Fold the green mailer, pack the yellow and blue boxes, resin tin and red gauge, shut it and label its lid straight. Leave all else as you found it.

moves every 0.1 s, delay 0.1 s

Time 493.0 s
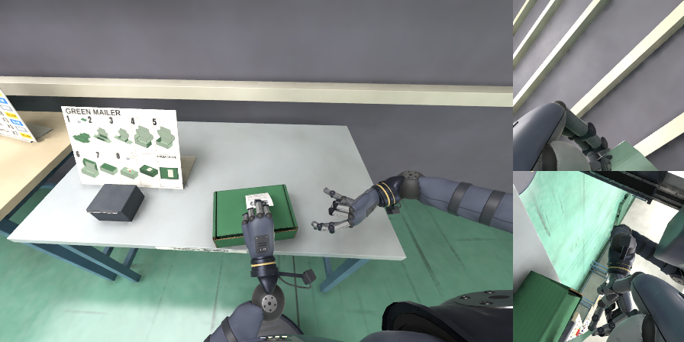C548 R547619323417534544457511410096t515488623i524606624m506607625r490540566l478539559e633563265 L502618324488534593504594466000t515458624i523448626m503449624r490457556l478459551e447634219 E490548

L499502504m502505498
L499504504
L498504504t503478490m501508496
L498503504
L500504501m500510494
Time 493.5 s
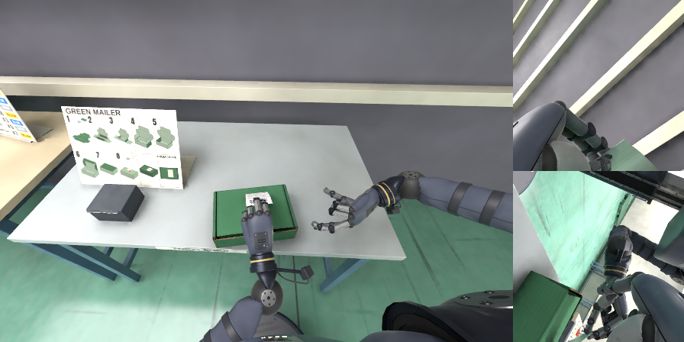C548 R547619323417534544457511410096t515488623i524606624m506607625r490540566l478539559e633563265 L502620326488534593504594466000t516457623i523448626m506448625r490457556l478459551e446634221 E490548

L501504498
L501505496499500500500
L500505496
L500505496498500500500
L500504497
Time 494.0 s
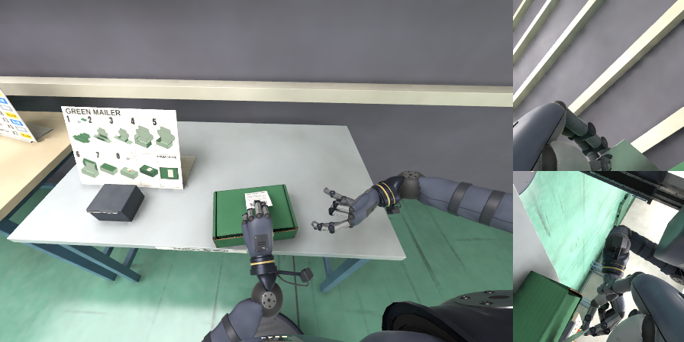C548 R547619323417534544457511410096t515488623i524606624m506607625r490540566l478539559e633563265 L502622324488536593504593465000t516458623i523448626m506448625r490457556l478459551e446634220 E490548

L500504497499500500500
L500505497498500500500t501479491
L501505497
L501504497499500499500
L500505498498500499500
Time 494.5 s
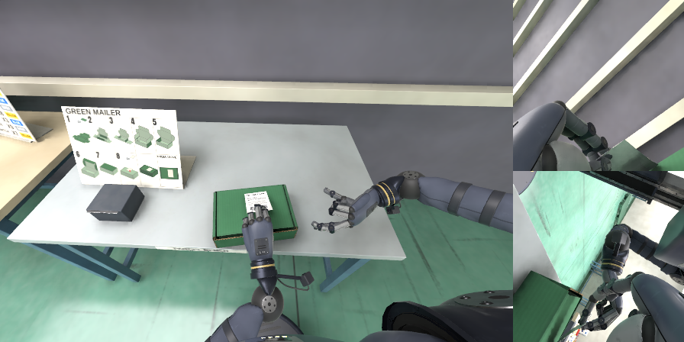C548 R547619323417534544457511410096t515488623i524606624m506607625r490540566l478539559e633563265 L502625323488538592505592462000t516458624i523448626m506448625r490457556l478459551e446634218 E490548

L500505498498500500500
L500505498498500500500
L500505498498500500500e498500500
L500505498498500500500
L500505499498500500500
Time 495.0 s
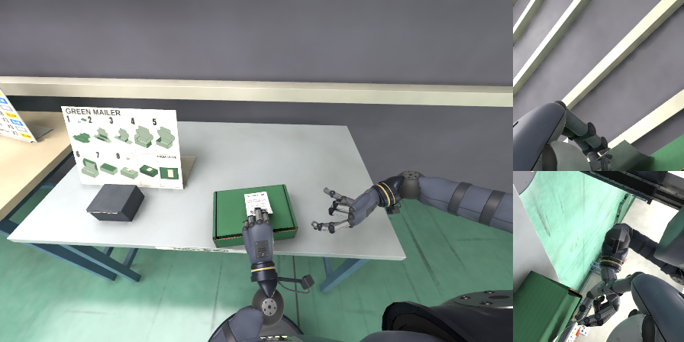C548 R547619323417534544457511410096t515488623i524606624m506607625r490540566l479539559e633563265 L502628322488542590505591459000t516458624i523448626m506448625r490457556l478459551e446634217 E490548

L500505499498500499500
L500504499498500499500
L500504499
L500502499
hold
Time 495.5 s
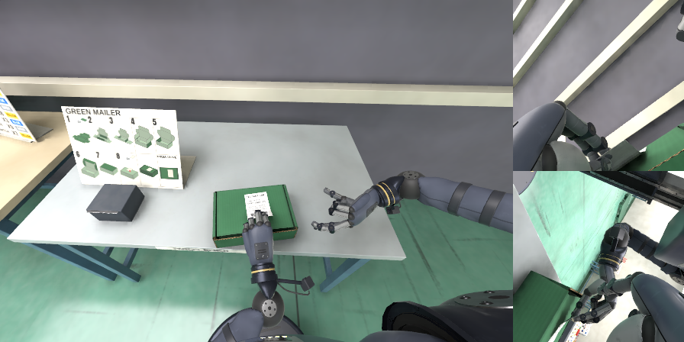C548 R547619323417534544457511410096t515488623i524606624m506607625r490540566l478539559e633563265 L502630321488544589506590456000t516458624i523448626m506448625r490457556l478459551e447634216 E490548

hold
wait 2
L500499499
hold
hold
Lt500480491
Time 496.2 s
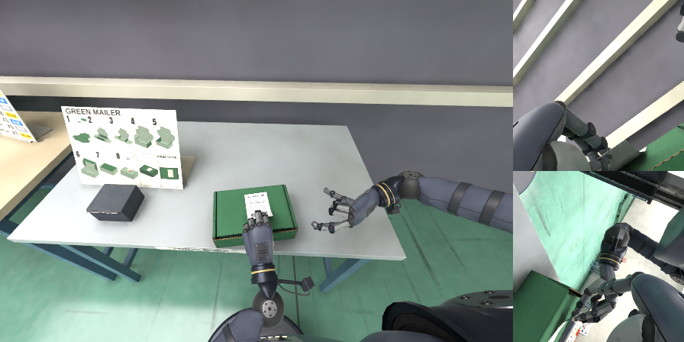C548 R547619323417534544457511410096t515488623i524606624m506607625r490540566l478539559e633563265 L503630321488544589506590456000t516458624i523448626m506448625r490457556l478459551e447634216 E490548

L500499500t500490496i499506498m500504498
L500498500t500501500i500499500m500499500
L500497498t500502500i500498500m500498500
L500497496t500503500i500497500m500497500
L501498494t500503500i500496500m500496500
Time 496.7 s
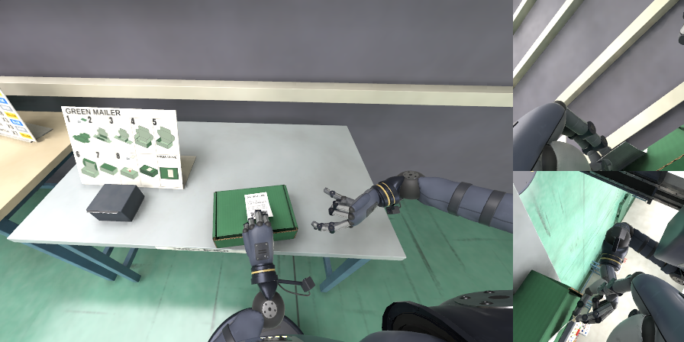C548 R547619323417534544457511410096t515488623i524606624m506607625r490540566l478539559e633563265 L503629320488544589506590456000t515460624i523446626m506446625r490457556l478459551e447634215 E490548

L501499492t500508500i500491500m500492500r500502502l500501501
L501499490t500509500i500493500r500501504l500501503
L502498489t500509500r500503504l501502506
L502497489t500507500r500501506
L501496490r500501503l500500503
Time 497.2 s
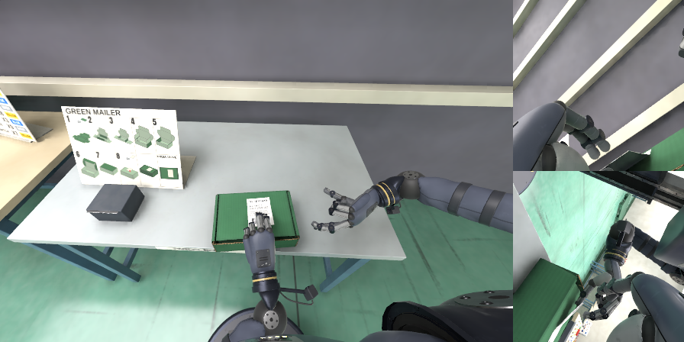C548 R547619323417534544457511410096t515488623i524606624m506607625r490540566l478539559e633563265 L503628315488544589506590456020t515473624i523438626m506438625r490460562l479461557e446633212 E490548

L501494492i501500499m500499500r500500502l500500503
L500492494t500500501r500500502l500500502
L500494497t500498500i501500500
Lt500497500r500500502l500500501
Lt500497500r500500502
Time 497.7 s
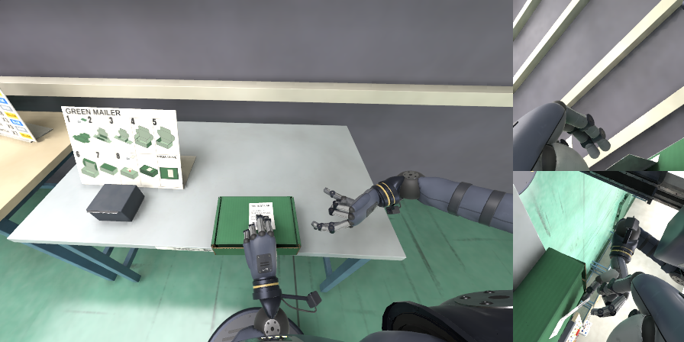C548 R547619323417534544457511410096t515488623i524606624m506607625r490540566l479539559e633563265 L504625313488544589506590456020t515473624i524438625m506438625r490460564l478461559e447633209 E490548

Lt500497500
hold
Lt500498500
R498500500499500499500t500507501i500495501m500495500
R494500502498500496500
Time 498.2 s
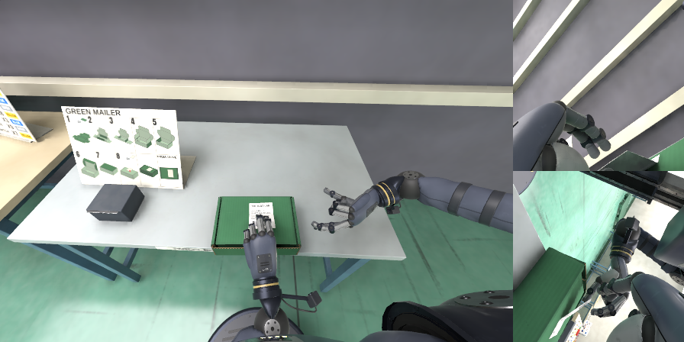C548 R547619323417534544457511410096t515489623i524604625m506605625r490540566l478539559e633563265 L504625313488544589506590456017t515469625i524438625m506437625r490460566l478461559e446633209 E490548

R489499504496500493500t500507501i500494500m500495500
R484498505494500490500i500495500m500495500
R480498506492501487500i500495500m500495500
R478499507492501486500i500494500m500495500
R478499508492501486500i500495500m500495500
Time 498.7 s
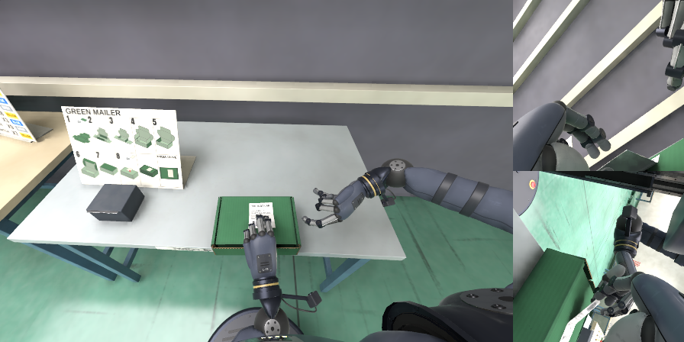C548 R539620326426555539458509409084t515497625i524594625m506597625r490540566l479539559e630571271 L504625313488544589506590456017t515469625i524438625m506437625r490460566l478461559e447633209 E490548

R478499508491501485500i500495500m500495500
R478499507491501485500t500494499i500495500m500495500
R477499507492501486500i500495500m500495500
R477499507492501486500i500495500m500495500
R476500507491501485500i500495500m500495500
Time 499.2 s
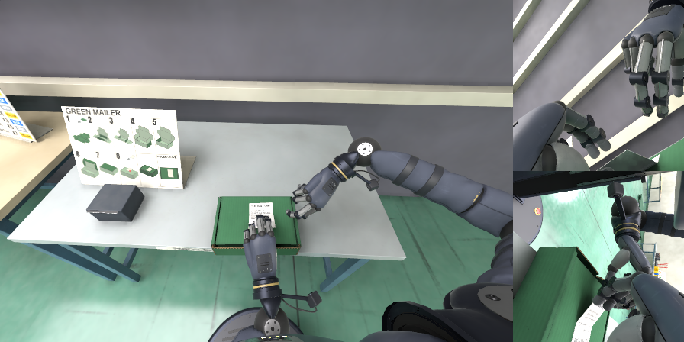C548 R527620330445578530459506409081t515492624i524586625m506589625r490540566l479539559e619580288 L504625313488544589506590456016t515469625i524438625m506437625r490460566l478461559e447633209 E490548

R475502506491501485500i500495500m500495500 Lt500500499
R475504505492501486500i500495500m500495500
R475504504492501486500i500495500m500495500
R474504503492501486500i500495500m500495500
R473505504492501486500i500495500m500495500
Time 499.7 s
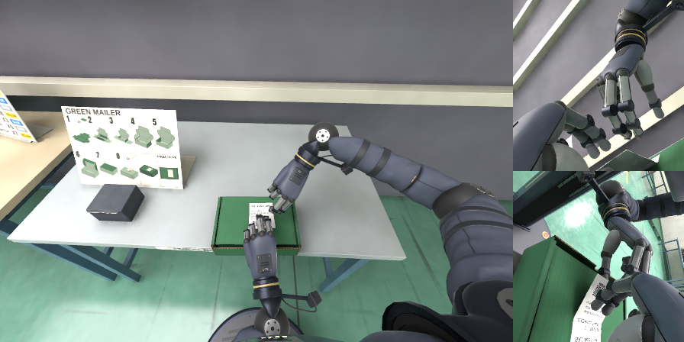C548 R514623332469594516459502409073t515492624i524578625m506581625r490540566l479539559e600584305 L504625313488544589506590456017t515470624i524438625m506437625r490460566l478461559e447633209 E490548

R473506504493501486500i500495500m500495500
R476508503494501488500i500495500m500495500
R481510501495500492500i500495500m500495500 Lt500500501
R488510500497500496500i500495500m500495500
R494505500i500495500m500495500
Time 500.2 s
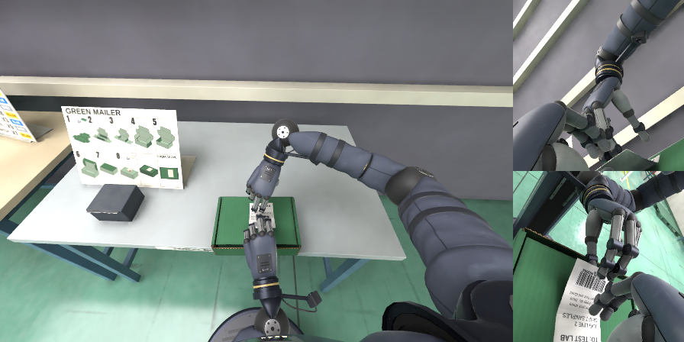C548 R504628333487599506458499409065t515492624i524570625m506573625r490540566l479539559e583585315 L504625313488544589506590456017t515470624i524438625m506437625r490460566l478461559e447633209 E490548

Ri500495500m500495500
R500500500501500500500i500495500m500495500
Ri500495500m500495500
Ri500495500m500495500
Ri500495500m500495500
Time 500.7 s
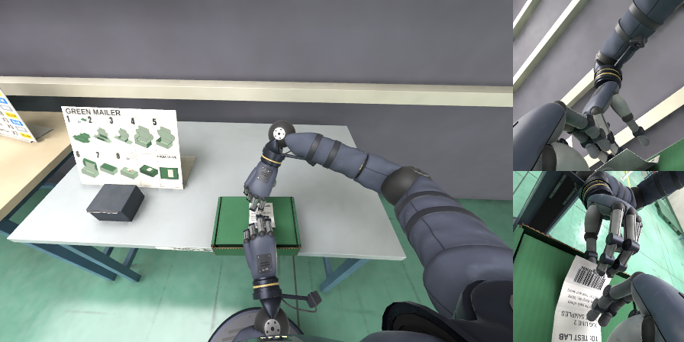C548 R503628333487599506458500409057t515492624i524562625m506565625r490540566l479539559e583585315 L504625313488544589506590456017t515470625i524438625m506437625r490460566l478461559e447633209 E490548

Ri500495500m500495500
Ri500495500m500495500
Ri500494500m500495500
R500501500i500494500m500495500
R500503500i500495500m500494500
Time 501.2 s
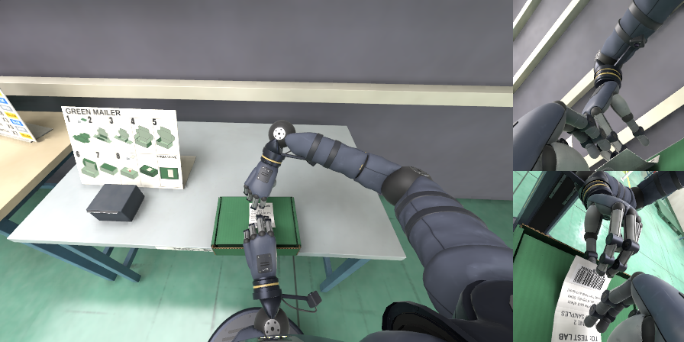C548 R503628333487599506458500409049t515492624i524554626m506557626r490540566l479539559e583585315 L504625313488544589506590456017t515470625i524438625m506437625r490460566l478461559e447633209 E490548

R500505500m500494500 Lt500500499
R500505499t500502500i499498499m500499499
R500505499t500508501i499496498m500498498r500500499l500500499
R500504500t500505500i500499500m500498500r500500501l501500500
R500503500t500504500i500501501r500500501
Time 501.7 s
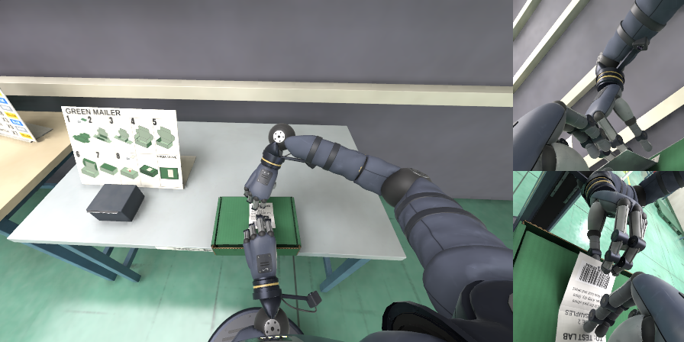C548 R503631333487599506458500409037t515498625i524549625m506551625r490540566l479539559e583586314 L504625313488544589506590456017t515470624i524438625m506437625r490460566l478461559e447633209 E490548

R500503500t500503500l500500501
R500504500t500503500 Lt500500501
R500504500t500503500
R500504500t500503500r500500499
R500505500t500504500
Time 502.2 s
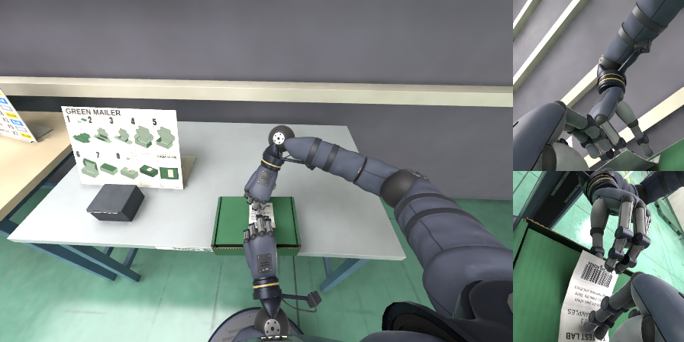C548 R503632333487599506458500409032t515502625i523549625m506550625r490540567l478539560e583587314 L504625313488544589506590456017t515470625i524438625m506437625r490460566l478461559e447633210 E490548

R500500501t500505500
Rt500506500 Lt499499500
Rt500508500
Rt499513500
Rt499514500 Lt500500499
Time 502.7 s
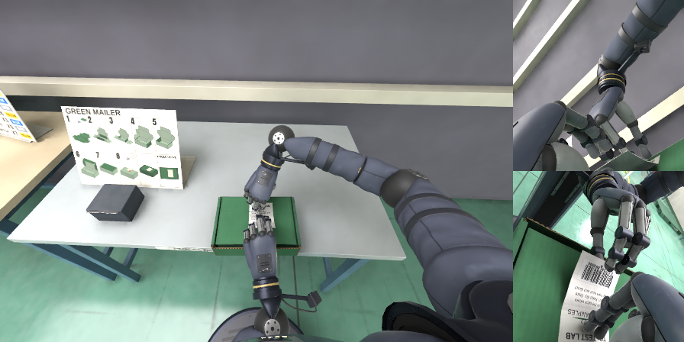C548 R503632333487599506458500409022t515513625i523550626m506550625r490540566l478539560e583587314 L504625313488544589506590456016t515469625i524438625m506437625r490460566l478461559e447633209 E490548

Rt500513500
Rt500511500
Rt500510500
Rt500509500
R500500499501500499500t500509500
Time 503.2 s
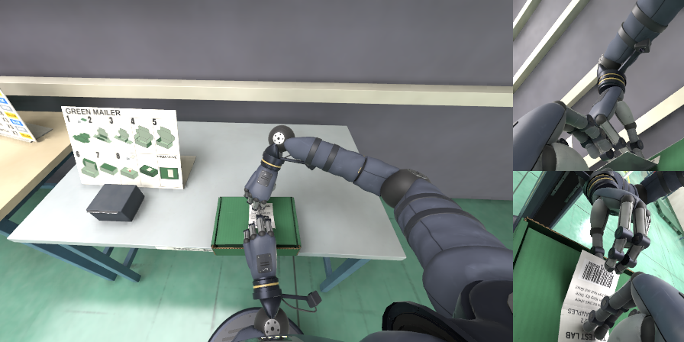C548 R503632333487599506458500409004t515531625i523550626m506550625r490540566l478539560e583587314 L504625313488544589506590456017t515470624i524438625m506437625r490460566l478461559e447633209 E490548

R499502499503501498500t500508499
R499503498505501498500t500505498i500499499m500499499
R499504497506501497500t501509497i500497498m500497498r500500499l500500498
R499503499505501497500t501508497i499497499m500496498r500500497l501500497 Lt501499500
R500503501
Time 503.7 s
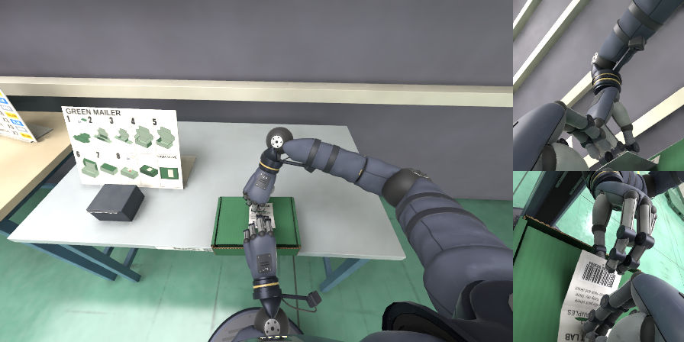C548 R503632333492599515457510410000t515539623i523548624m506549624r490540565l479539558e583586315 L504625313488544589506590456017t515470624i524438625m506437625r490460566l478461559e447633210 E490548

R500503501501500500500r500500497l501501497 Lt500499501
R500504501r500500497
Ri500498499r500500497l500500498
Rr500500497l500500498
Rr500501497l500500498
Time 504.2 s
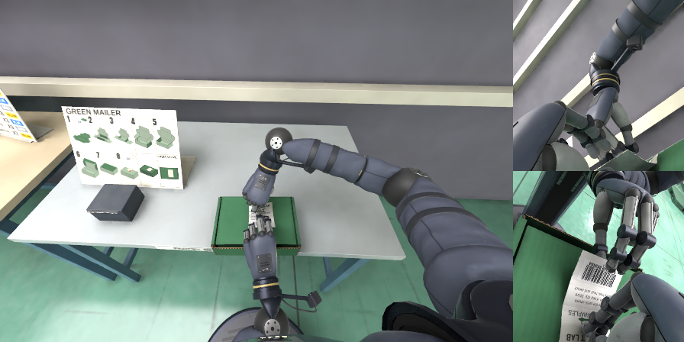C548 R503632333492598515457510410000t515539623i523548625m506548624r490540560l479540554e583586315 L504625313488544589506590456016t515469625i524438625m506437625r490460566l478461559e447633210 E490548

Rr500501497l500501498
Rl500501498 Lt500501499
Rr500501498 L500501501
Rl500501499 L500503500
Rr500501499l500501499 L500504498
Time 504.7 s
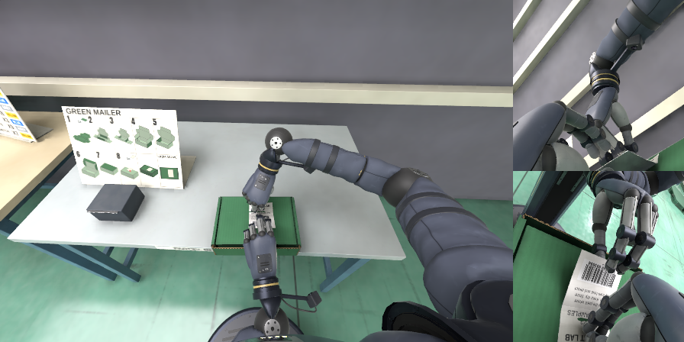C548 R503632333492598515457510410000t515539623i523548624m506548624r490541557l478541551e583586315 L504626313488544589506590456017t515470624i524438625m506437625r490460566l478461559e446633210 E490548

Rr499502499 L500505497
L500505497
L501504496
L501503495t499499500
L501502495
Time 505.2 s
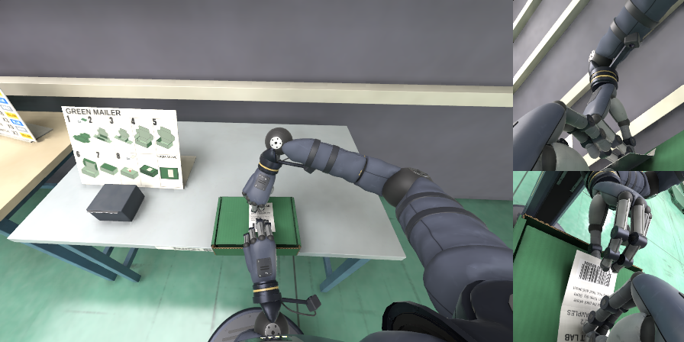C548 R503632333492598515457510410000t515540623i523548625m506548624r490543556l478542551e583586314 L504628311488544589506590456018t516471624i524438625m506437625r490460566l478461559e446632209 E490548

L500500494
R501503501 L500499501
Lt499498499
Lt499499500
hold
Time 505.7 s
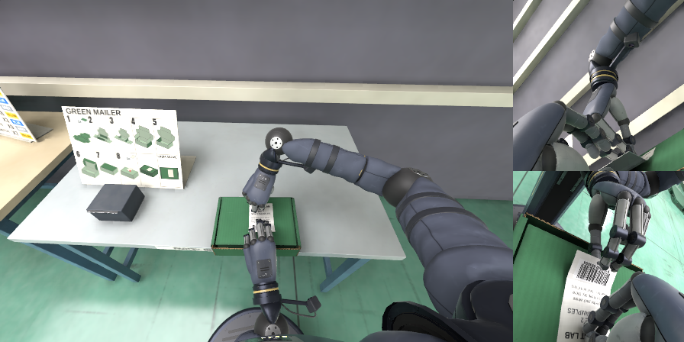C548 R503632333492598515457510410000t515540623i523547624m506548624r490543556l478542551e583586315 L504628311488544589506590456016t515469624i524438625m506437625r490460566l478461559e446632209 E490548

hold
hold
R501504501
R501505502
R501506502
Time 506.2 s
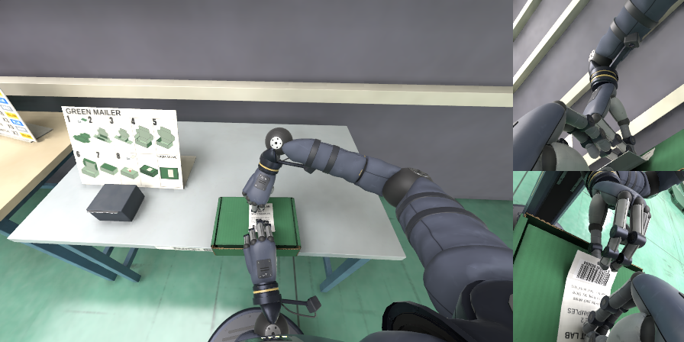C548 R503632333492598515457510410000t515540623i523547624m506548624r490543556l478542551e583586315 L504628311488544589506590456016t515469624i524438625m506437625r490460566l478461559e446632209 E490548

R500507502 Lt500501500
hold
hold
hold
hold
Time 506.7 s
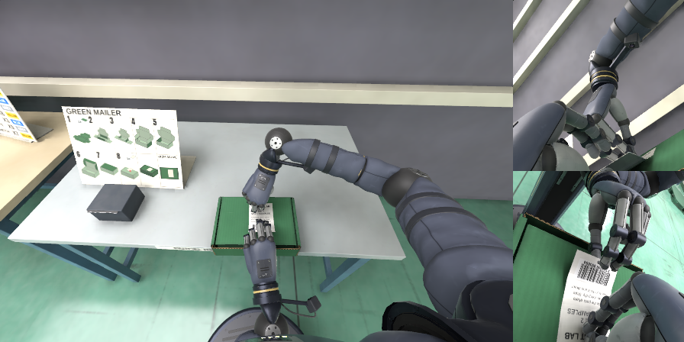C548 R503632333492598515457510410000t515539623i523547624m506548624r490543556l478542551e583586315 L504628311488544589506590456017t515470624i524438625m506437625r490460566l478461559e446632209 E490548

L500501501
L500501499
L500501497
L500501496
L500501495
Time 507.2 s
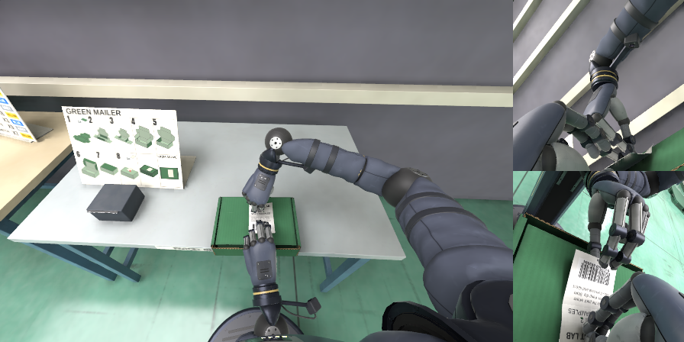C548 R503632333492599515457510410000t515539623i523547624m506548624r490543556l478542551e583586315 L504629310488544589506590456018t515470625i524438625m506437625r490460566l478461559e445632208 E490548

L500500494
R501507502 L501500494
L501499493t498498499
L501499492
R501506502 L500500500500500500500
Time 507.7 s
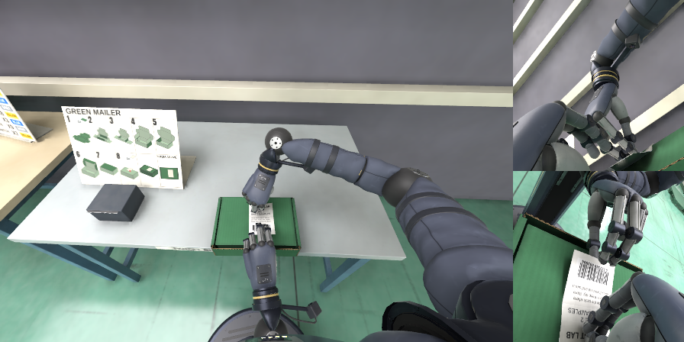C548 R503632333492598515457510410000t515539623i523547624m506548624r490543556l478542551e583586315 L504629307488544589506590457016t515469624i524438625m506437625r490460566l478461559e445632206 E490548

L499501506t500499500
R501506503
hold
hold
hold
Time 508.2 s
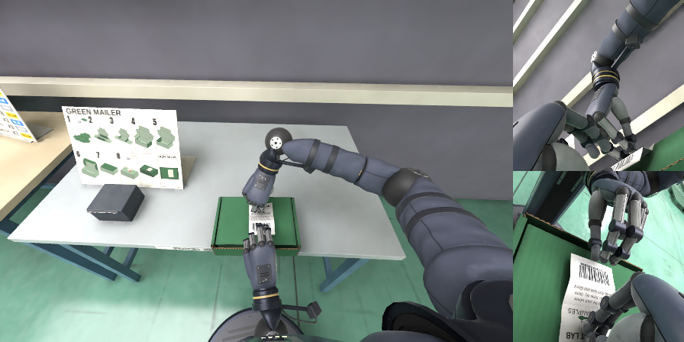C548 R503632333492598515457510410000t515539623i523547624m506548624r490543556l478542551e583586315 L503629309488544589506590457015t515468624i524438625m506437625r490460566l478461559e445632207 E490548

hold
L501500500
R501507502 L501500498
L500501496
L500501496
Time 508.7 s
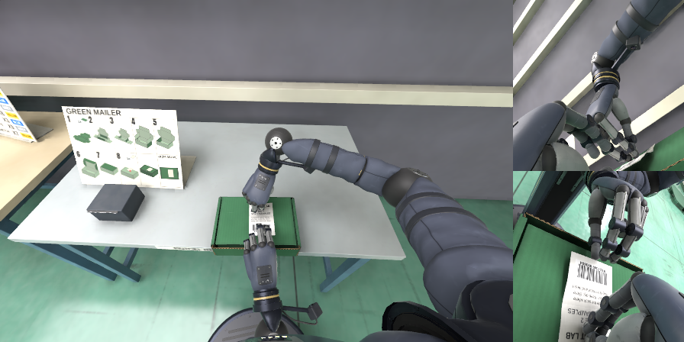C548 R503632333492598515457510410000t515539623i523547624m506548624r490543556l478542551e583586315 L504629307488544589506590457015t515468624i524438625m506437625r490460566l478461559e445632207 E490548

L500500496
L500500496
L500501495t500501500
L500500495
L500500495
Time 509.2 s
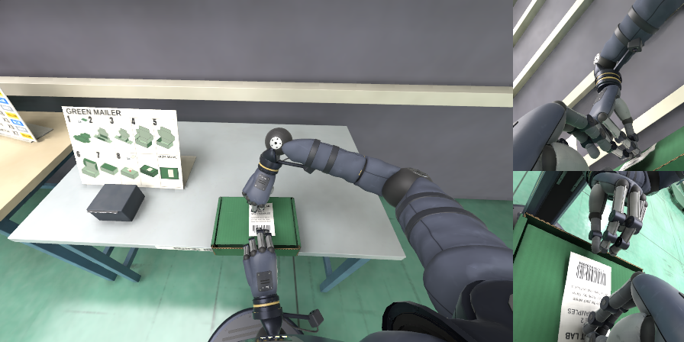C548 R503632333492598515457510410000t515539623i523547624m506548624r490543556l478542551e583586315 L504628304488544589506590457016t515469624i524438625m506437625r490460566l478461559e444631204 E490548

L500500496
L500499496
L500499496
L500500496
L500500496
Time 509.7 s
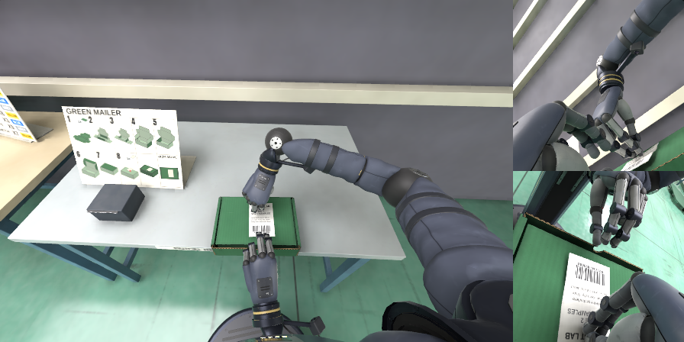C548 R503632333492598515457510410000t515539623i523547624m506548624r490543556l478542551e583586315 L504628301488544589506590457016t515469624i524438625m506437625r490460566l478461559e443631202 E490548

L500500497
hold
hold
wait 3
L501501503
hold
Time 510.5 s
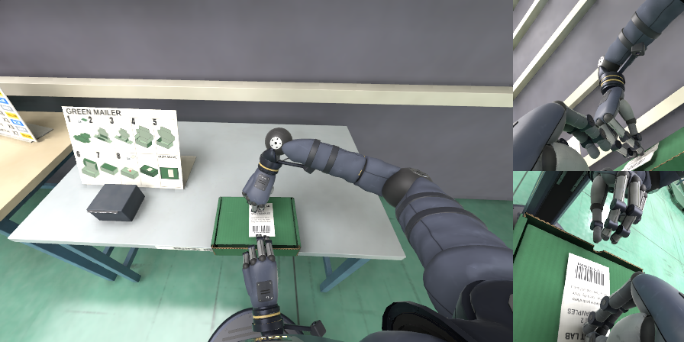C548 R503632333492598515457510410000t515539623i523547624m506548624r490543556l478542551e583586315 L504628300488544589506590457016t515469624i524438625m506437625r490460566l478461559e443631202 E490548

hold
hold
L498502497499501500500
L496503492499502500500
L495506487499503500500
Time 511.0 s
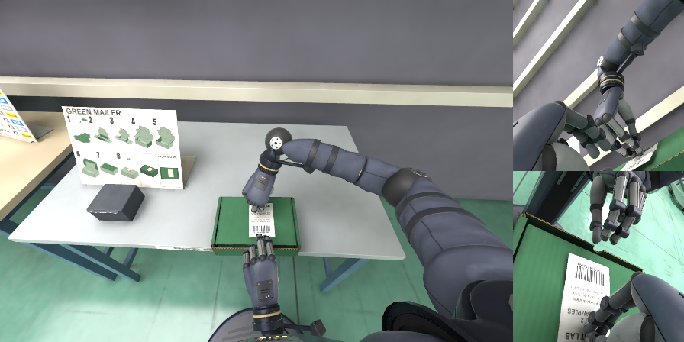C548 R503632333492598515457510410000t515539623i523547624m506548624r490543556l478542551e583586315 L503628299489544589505590456016t515469624i524438625m506437625r490460566l478461559e441630200 E490548

L494510486498503500500
L493516490498503500500
L493521496499503499500e484500503
L494524501499503500500e486501508
L495524504498502500500
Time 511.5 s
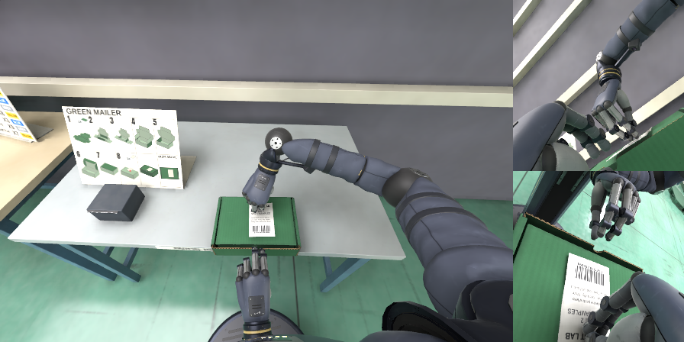C548 R503632333492598515457510410000t514539623i523546624m506548624r490543556l478542551e583586315 L500636294494546589503589454016t515469624i524438625m506437625r490460566l478461559e433629200 E490548

R501508502 L496519505499501500500
L498513505
L499507504
R501507503 L500502502
hold
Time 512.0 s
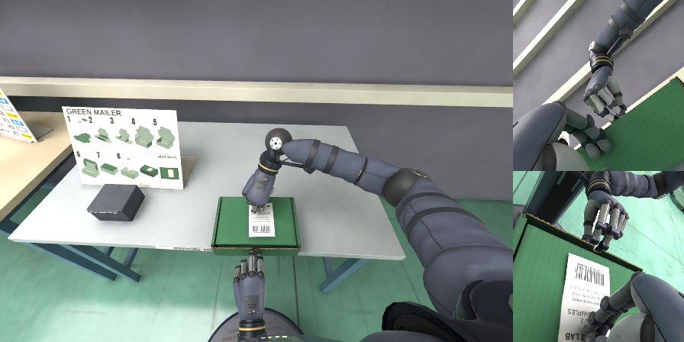C548 R503633333492598515457510410000t514539623i523546624m506548624r490543556l478542551e583586315 L499644296496547588502588453016t515469624i524438625m506437625r490460566l478461559e432630202 E490548

hold
R501507502
R501506500
R501505497
R501505495
R501505493
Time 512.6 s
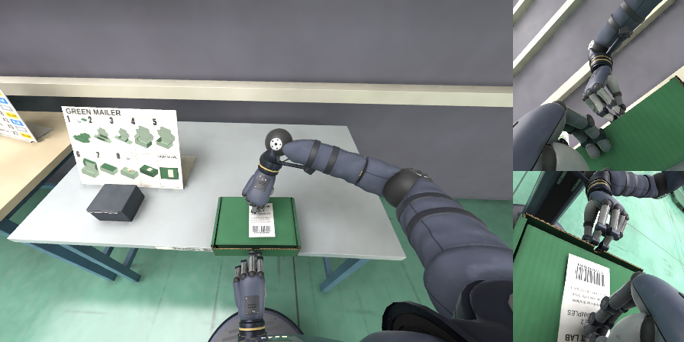C548 R503633332492598516457511411000t514538623i522545623m506548624r490543556l478542551e584586314 L499644295496547588502588453016t515469624i524438625m506437625r490460566l478461559e432630201 E490548

R501505491
R501505490
R501505489
R501506488
R501506488
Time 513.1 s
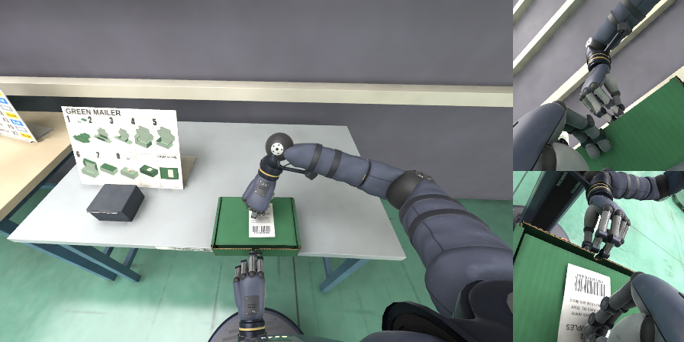C548 R503633327492598516456511411000t513538623i522544623m506548624r490543556l478542551e586587313 L499644295496547588502588453016t515469624i524438625m506437625r490460566l478461559e432630201 E490548

R501506487
R500506487
R500506488
R501506488
R501506488
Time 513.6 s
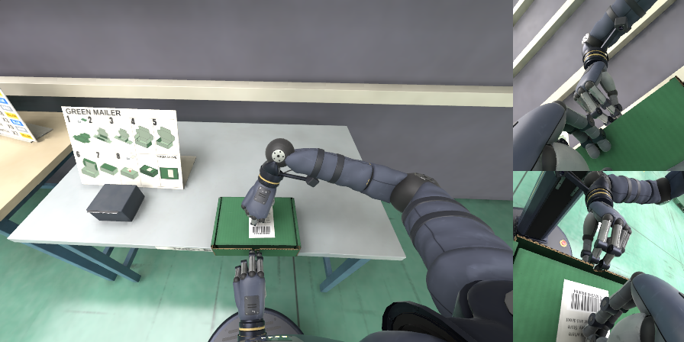C548 R503633322491598516457511411000t513538624i522544623m506548624r490543556l478542551e587588312 L499644295496547588502588453016t515469624i524438625m506437625r490460566l478461559e432630201 E490548

R501506487
R501506487
R501506487
R501506488
R501506489
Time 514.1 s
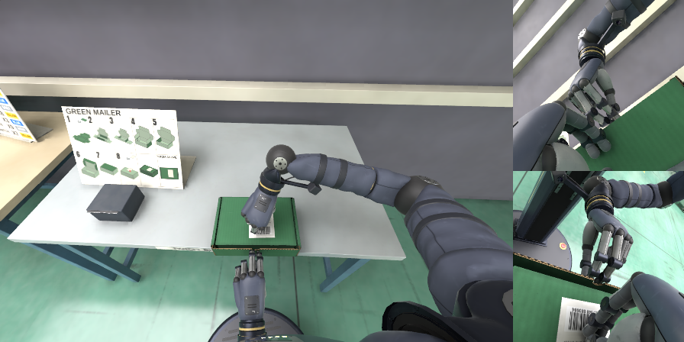C548 R503633316491598516457511411000t513538624i522544623m506548624r490543556l478542551e589589310 L499644295496547588502588453016t515469624i524438625m506437625r490460566l478461559e432630201 E490548

R501506490
R501505491
R501505493
R501505495
hold
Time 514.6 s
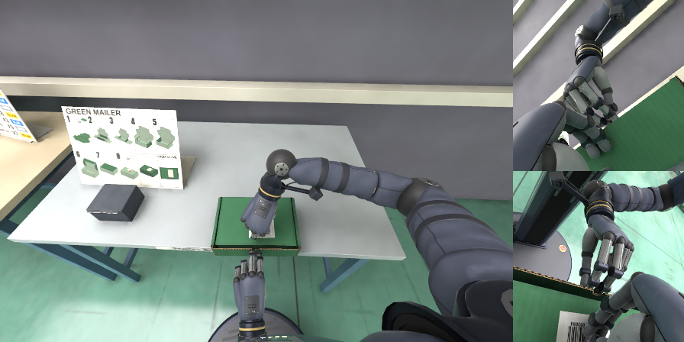C548 R503633313492598516457511411000t513538624i522544623m506548624r490543556l478542551e589589310 L499644295496547588502588453016t515469624i524438625m506437625r490460566l478461559e432630201 E490548

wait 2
R502505497 Li499499500
R505504497
R509504496
R512505497
R514505498 Li501500500
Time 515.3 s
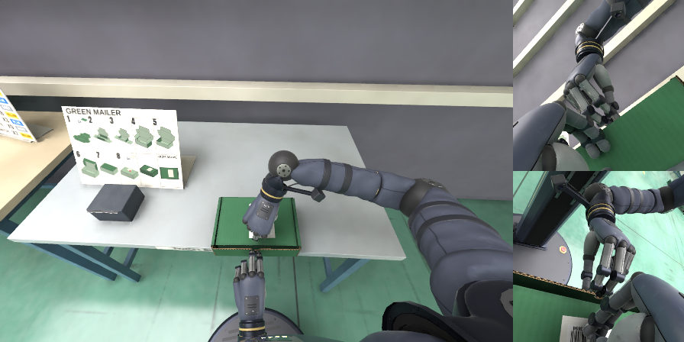C548 R505633311491598516457511411000t513538623i522545623m506548624r490543556l478542551e592589308 L499644295496547588502588453016t515469624i523438625m506438625r490460566l478461559e432630201 E490548

R515505501
R512505505
R507505509
R504504513
R502504516
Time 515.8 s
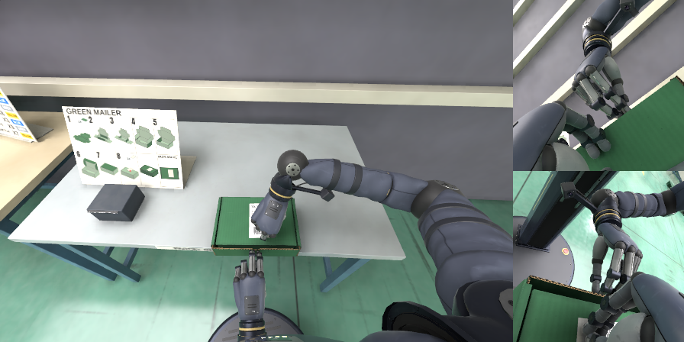C548 R509633313491598515457510410000t514539623i523547624m506548624r490543556l478542551e595588308 L499644295496547588502588453016t515469624i524438625m506438625r490460566l478461559e432630202 E490548

R501503517
R501503516
R500502515
R500502515
R500501516
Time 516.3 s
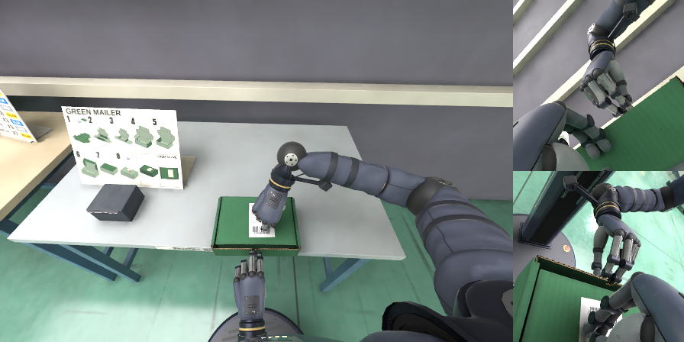C548 R510633321492598515457510410000t514539623i523547624m506548624r490543556l478542551e593587309 L499644295496547588502588453016t515469624i524438625m506438625r490460566l478461559e432630201 E490548

R500501516
R499502515
R499501514
R500501515
R500502515
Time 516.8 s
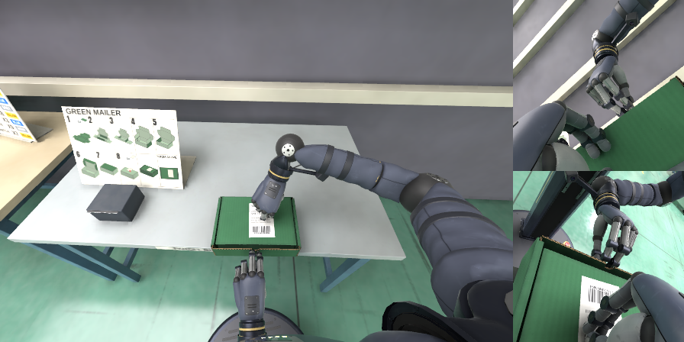C548 R509633328492598515457510411000t514539623i523547624m506548624r490543556l478542551e590586311 L499644295496547588502588453016t515469624i524438625m506438625r490460566l478461559e432630201 E490548

R497502512
R493502508
R490502505
R487502503
R485502501
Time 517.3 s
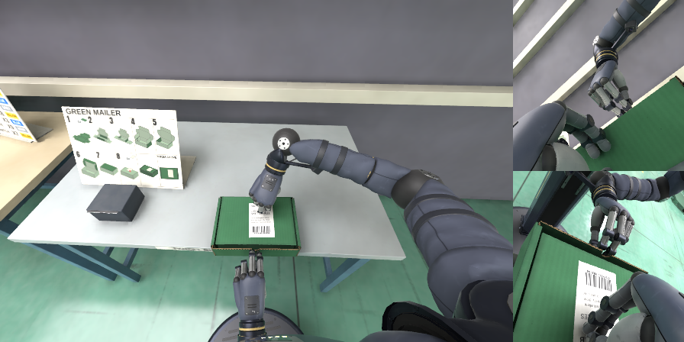C548 R506632332492598515457510411000t514539623i523547624m506548624r490543556l478542551e586586314 L499644295496547588502588453016t515469624i524438625m506438625r490460566l478461559e432630201 E490548

R485502500
R486502500
R486502500
R488503497
R492503493
